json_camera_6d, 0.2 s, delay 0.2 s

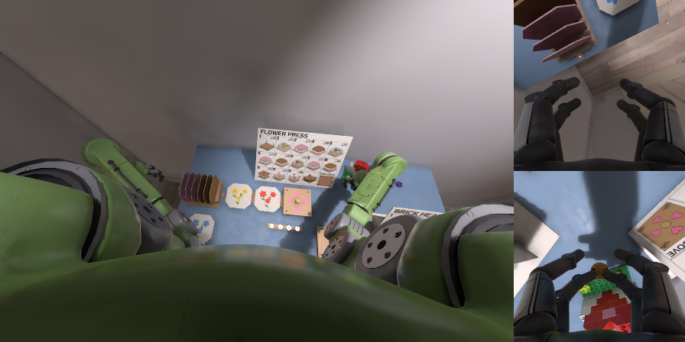R 470 86 837, 0 43 90, -61 -72 34, 42, tips 18 -29 147, 18 29 146, -18 14 143, -18 -14 143. L -443 57 717, 0 42 91, -54 76 -35, 58, tips 19 37 146, 18 -37 147, -18 -37 147, -18 37 146. Base. Camera 1666, 0 -42 -91
{"right": {"position": [0.470, 0.086, 0.837], "rotation": [-0.793, 0.550, -0.263, -0.609, -0.718, 0.337], "gripper": 0.042, "thumb": [0.018, -0.029, 0.147], "index": [0.018, 0.029, 0.146], "middle": [-0.018, 0.014, 0.143], "ring": [-0.018, -0.014, 0.143]}, "left": {"position": [-0.443, 0.057, 0.717], "rotation": [0.842, 0.489, -0.230, -0.540, 0.763, -0.355], "gripper": 0.058, "thumb": [0.019, 0.037, 0.146], "index": [0.018, -0.037, 0.147], "middle": [-0.018, -0.037, 0.147], "ring": [-0.018, 0.037, 0.146]}, "base": [0.000, 0.000, 0.000]}

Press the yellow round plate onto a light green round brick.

{"right": {"position": [0.488, 0.041, 0.874], "rotation": [-0.562, 0.749, -0.351, -0.827, -0.512, 0.233], "gripper": 0.043, "thumb": [0.018, -0.029, 0.147], "index": [0.018, 0.029, 0.146], "middle": [-0.018, 0.001, 0.137], "ring": [-0.018, -0.001, 0.137]}, "left": {"position": [-0.443, 0.057, 0.717], "rotation": [0.842, 0.489, -0.229, -0.540, 0.763, -0.354], "gripper": 0.057, "thumb": [0.019, 0.037, 0.146], "index": [0.018, -0.037, 0.147], "middle": [-0.018, -0.037, 0.147], "ring": [-0.018, 0.037, 0.146]}, "base": [0.000, 0.000, 0.000]}
